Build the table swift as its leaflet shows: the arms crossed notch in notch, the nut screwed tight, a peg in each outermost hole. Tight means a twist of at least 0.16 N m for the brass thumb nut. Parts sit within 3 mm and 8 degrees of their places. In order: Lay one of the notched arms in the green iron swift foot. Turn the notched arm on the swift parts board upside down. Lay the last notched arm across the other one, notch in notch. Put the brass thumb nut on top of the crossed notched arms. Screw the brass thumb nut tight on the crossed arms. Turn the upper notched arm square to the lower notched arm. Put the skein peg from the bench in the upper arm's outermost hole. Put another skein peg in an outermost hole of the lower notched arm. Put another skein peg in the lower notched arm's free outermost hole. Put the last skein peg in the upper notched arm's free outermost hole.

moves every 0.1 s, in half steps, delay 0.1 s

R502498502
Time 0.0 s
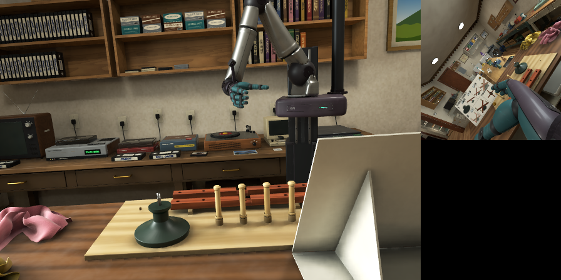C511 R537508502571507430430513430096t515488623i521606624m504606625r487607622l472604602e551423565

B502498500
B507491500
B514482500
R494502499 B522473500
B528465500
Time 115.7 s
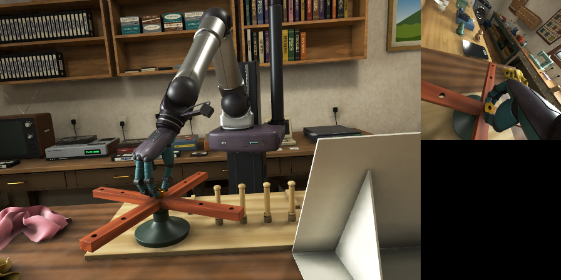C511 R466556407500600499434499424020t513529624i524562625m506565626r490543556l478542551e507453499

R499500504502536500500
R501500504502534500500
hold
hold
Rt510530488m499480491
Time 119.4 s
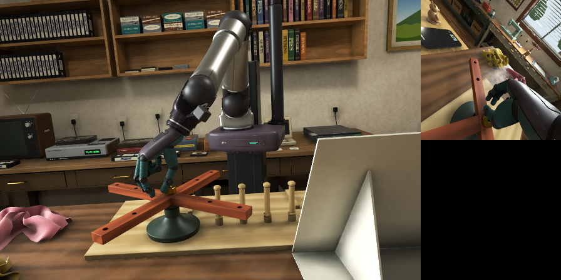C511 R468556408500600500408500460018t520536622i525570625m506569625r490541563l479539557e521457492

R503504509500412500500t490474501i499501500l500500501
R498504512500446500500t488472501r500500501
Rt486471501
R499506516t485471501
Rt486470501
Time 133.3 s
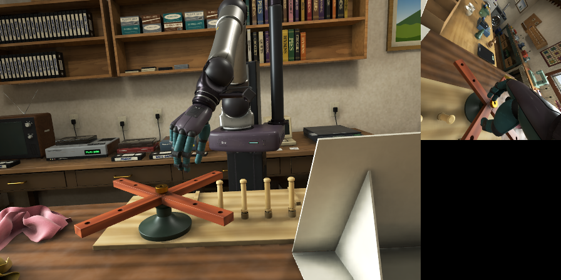C511 R487545419480597509457499410046t515516624i523578625m506577625r490540566l479539559e522443512

R591510529504412529500
R591512529500414526500
R577510526497428522500
R561510524495440517500
R551508520496450514500
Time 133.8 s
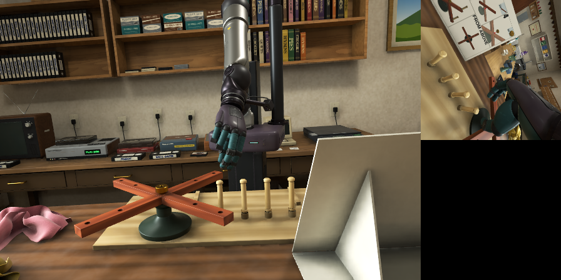C511 R506547423458591491521500402046t515516624i523578625m506577625r490540566l479539559e525439520

R551510522494450513500
R563510526489438517500
R574512530485424520500e553504510
R580510531480416521500
R578512531477414519500
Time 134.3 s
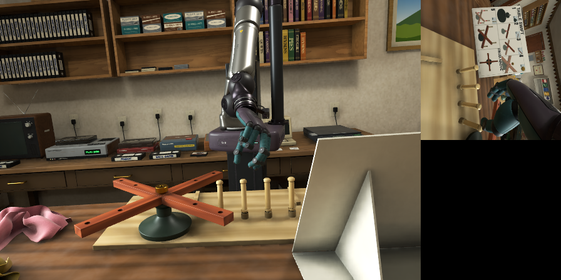C511 R520549427457583465563500422046t515516624i523578625m506577625r490540566l479539559e537439523

R580514531475414514500
R578514531474414510500
R574514530474416508500
R563512526477426504500
R540508516486452502500
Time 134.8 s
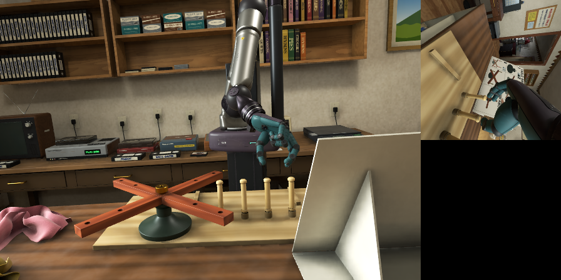C511 R539551432483569430597500477046t515516624i523578625m506577625r490540566l479539559e539441519

hold
hold
R500500502500498498500
hold
hold
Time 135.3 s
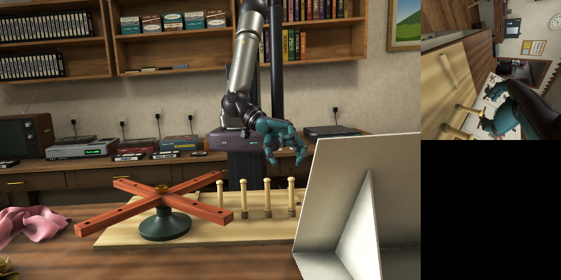C511 R545552433498565424600500498046t515516624i523578625m506577625r490540566l479539559e539443515

hold
hold
Rt500496501i499506501m500494497
Rt500486502i496515502m499481485
Rt501477500i495520500m499471467
Rt501477498i494519498m500475456
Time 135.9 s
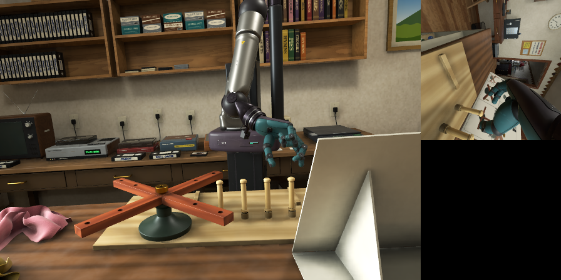C511 R545552433499565424600500498054t514507626i521589627m505562615r490540566l479539559e539443515

Ri495513497m501487466
hold
hold
Rm500500499
R496504499500496500500t500507501i500492501
R490522484498482500500t500511501i500489501
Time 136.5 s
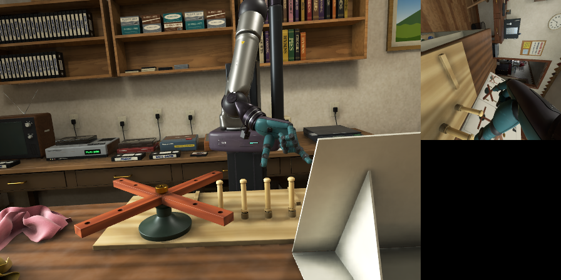C511 R545552433499565424600500498071t515488623i515605624m506543575r490540566l479539559e539443515

R487538470498472500500t500515501i500486501
R488548458500472500500t500512500i500487500
R495544455500480500500t500512500i500487500
R501532458t500513500i500488500
R503520468t500513500i500488500e510530465
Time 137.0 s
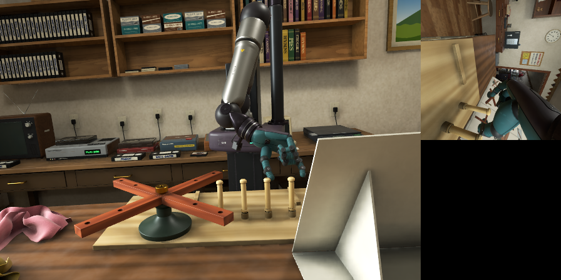C511 R544560426511565424599500514042t515507624i515585625m506543574r490540566l479539559e539452501

R503510482t500511500i500489500
Rt500508500i500495500
Rt500502500i500497500
R498498502t500503500
Rt500503499i500494499m500500499r500500499
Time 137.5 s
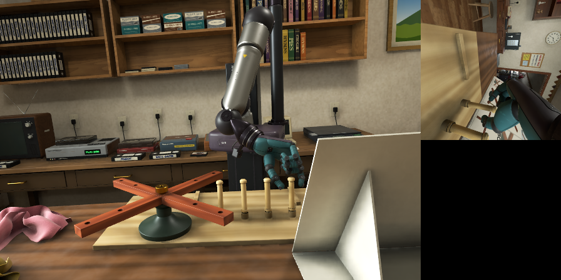C511 R544563422512564424599500515021t515522625i515572625m506543574r490540566l479539559e540455496

Rt500505500i500495500m500501500r500499500
Rt500504500m500501500
R498498502t500503500i500497500m500500501
Rt500504500i500495500
Rt500504500r500501500
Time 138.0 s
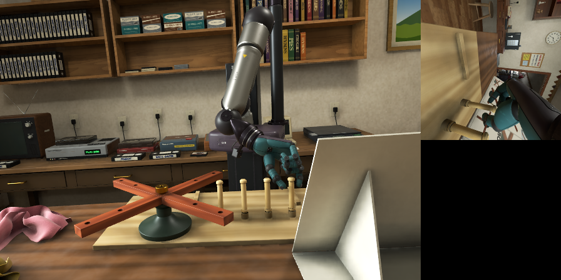C511 R544563422512564424599500515014t516527624i516567625m506544574r490540566l479539559e540455496

Rt500504500i500496500
Rt499504500i500495500
Rt499504500i500495500
Rt499504500i500495500
Rt500505500i501495500
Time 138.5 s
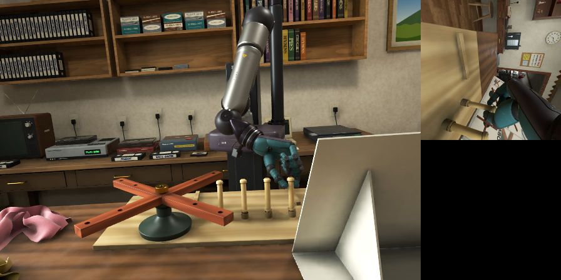C511 R544563422512564424599500515004t515532624i516559626m506543575r490540566l479539559e540455496

Rt501503499i501496499m500500499
Rt501504498i501495498m500500497r500500497l500500498
Rt501507498i501492498
Ri501493498m500500497r500500497l500500497
Rm500500497r500500497
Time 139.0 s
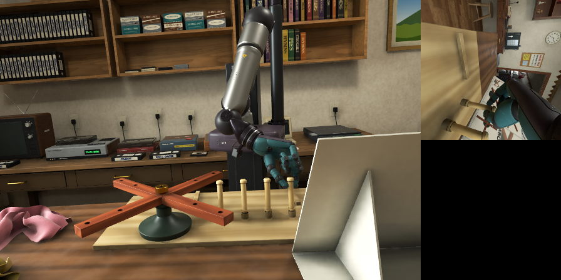C511 R544563422512564424599500515002t515533624i516557626m506544572r490540564l479540558e540455496

hold
R500496502m500500497r500501498l500501498
hold
hold
R498498498
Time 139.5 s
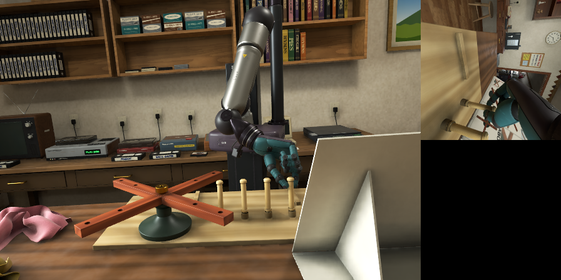C511 R544562422512564424599500515002t515533625i516557626m506544568r490541561l478540555e540455496

R497498495
R497498493
R497494495
R498486498
R498476500
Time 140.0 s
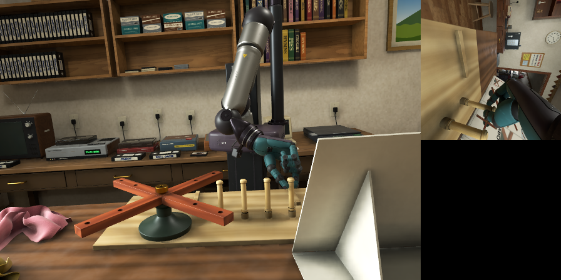C511 R544562420512564424599500515002t515533625i516557626m506544568r490541560l478541554e540456496

R500466502
R500456502
R499446504
R497446504
R497462504
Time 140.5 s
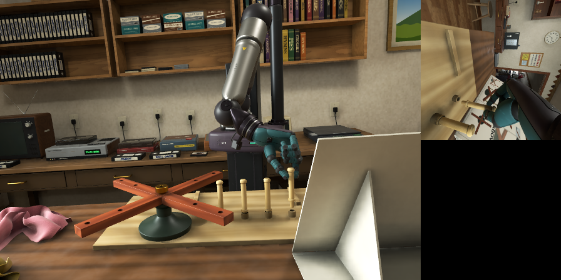C511 R544555420512564424599500515002t515533625i516557626m506544568r490541560l478541554e539451501

hold
hold
hold
hold
R499466506
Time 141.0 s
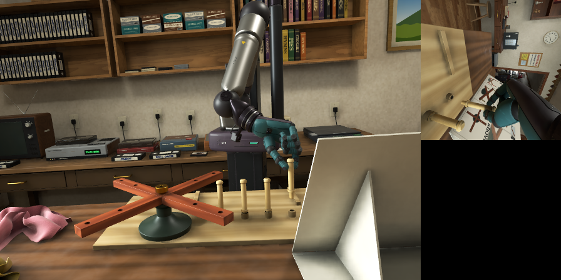C511 R544550420512564424599500515002t515533625i516557626m506544568r490541560l478541554e539449504

R493436505
R457420493500508500500
R412430478500514500500
R376448462500522500500
R360466453500524500500e475516466
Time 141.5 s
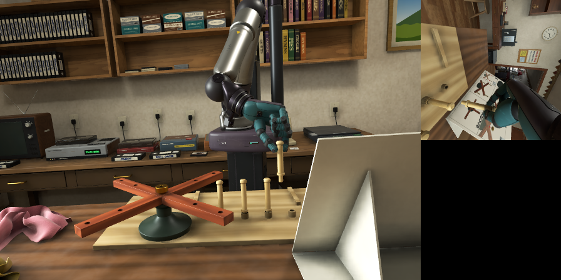C511 R535538418508564424600500510002t515533625i516557626m506544568r490541560l478541554e536445510

R354478450500526500500
R352484448500526500500
R350486448500526500500
R350490448498526500500
R350492448498526500500
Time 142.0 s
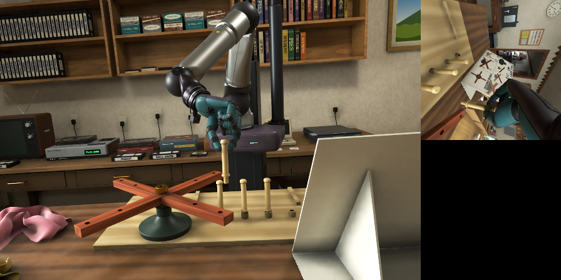C511 R502533406493565424600500491002t515533625i516557626m506544568r490541560l478541554e529450501

R350494448498526500500
R352494448500526500500
R350494448500526502500
R352496448500526502500
R352498448498526502500
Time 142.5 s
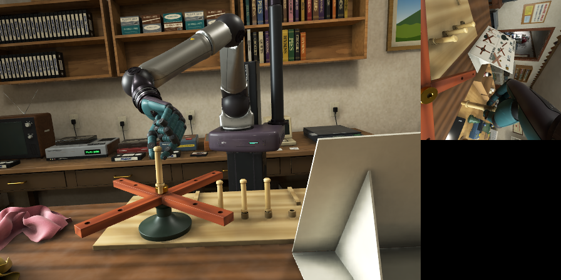C511 R468532394478565427596500471002t515533625i516557626m506544568r490541560l478541554e516460489

R358502449498524500500
R368506453498524500500
R398520464498518500500
R431532477498514502500
R465526488
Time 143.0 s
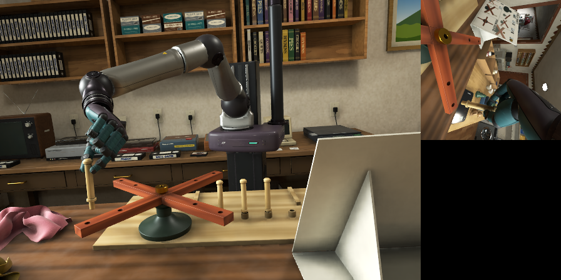C511 R439535383467565432590499456002t515533625i516557626m506544568r490541560l478541554e499476481

R486514496
hold
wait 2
R502498502
hold
R504496503
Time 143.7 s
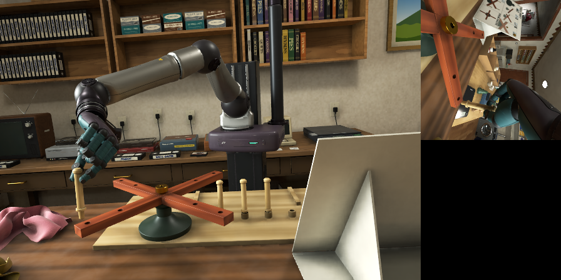C511 R436538382465565432589500454002t515533625i516557626m506544568r490541560l478541554e496479480

hold
hold
hold
R504502501
R508506499
R509510497
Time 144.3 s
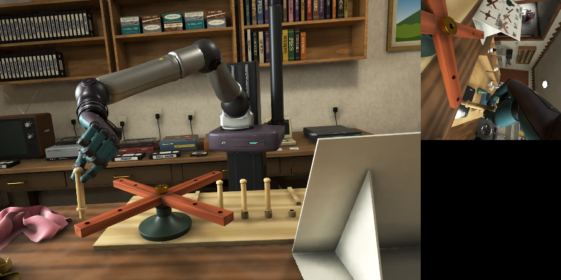C511 R437538382465565432589500454002t515533625i516557626m506544568r490541560l478541554e497479480

R504510501
R502510502
R500510502
R500510502t502507498i500494498
R500510502
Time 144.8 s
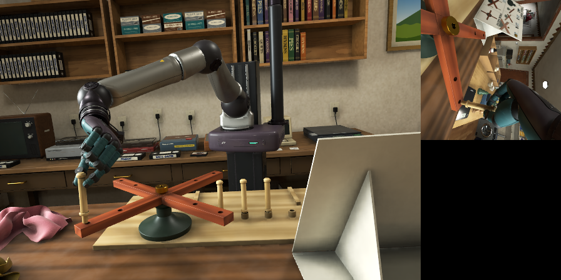C511 R438540381465565432589500454002t515533625i516557626m506544568r490541560l478541554e497480479

R499508504
R501508504
hold
hold
hold
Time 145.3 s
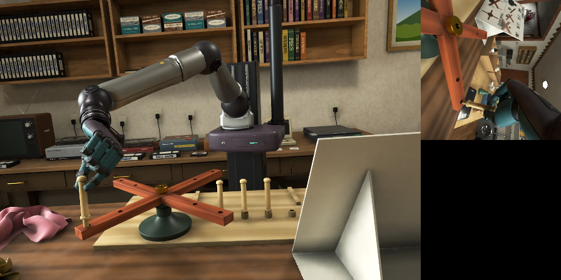C511 R438542382465564432589500454002t516534624i516557626m506544568r490541560l478541554e497480479

R500496502
R500490502
R500484502
R500480502
R500482502
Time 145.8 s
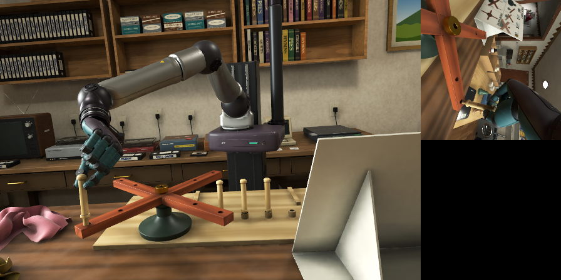C511 R438540382465565432589500454002t516534624i516557626m506544568r490541560l478541554e497480479

R500484502
hold
hold
Rt500507498
hold
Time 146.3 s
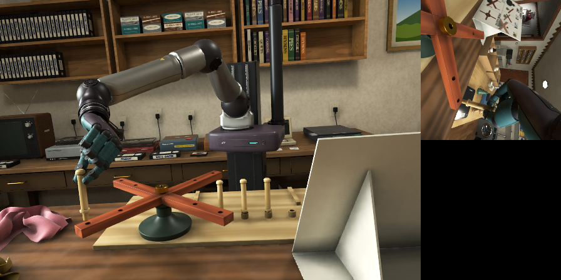C511 R438538382465565432589500454002t516534624i516557626m506544568r490541560l478541554e497479479

hold
R500504502
R497510504
R497512504
R499512504
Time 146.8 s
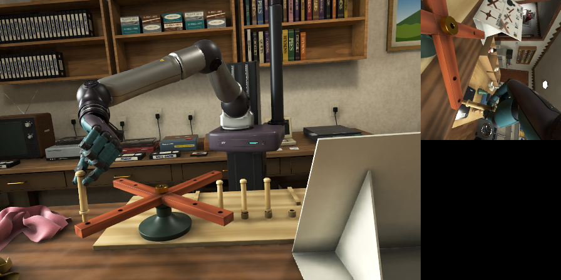C511 R438539382465565432589500454002t516534624i516557626m506544568r490541560l478541554e497479479

R500510502
R502510502
R500508502
R500508502t499506498i501493498
hold
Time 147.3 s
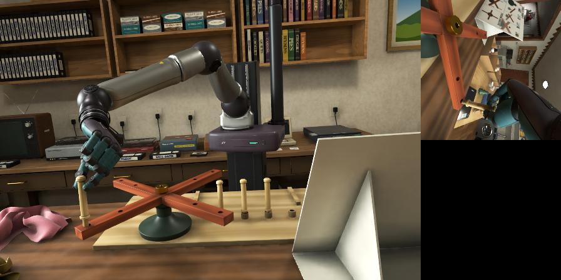C511 R438542382465564432589500454002t516534624i516557626m506544568r490541560l478541554e497480479

hold
hold
Rt502507499
hold
hold
R502494502
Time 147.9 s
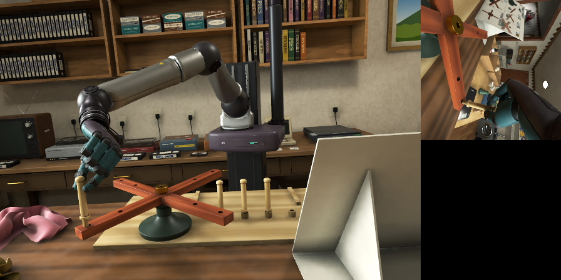C511 R438542382465564432589500454002t514534625i516557626m506544568r490541560l478541554e496481479

R502488502
R502484502
R500480502
R500480502
R500484502
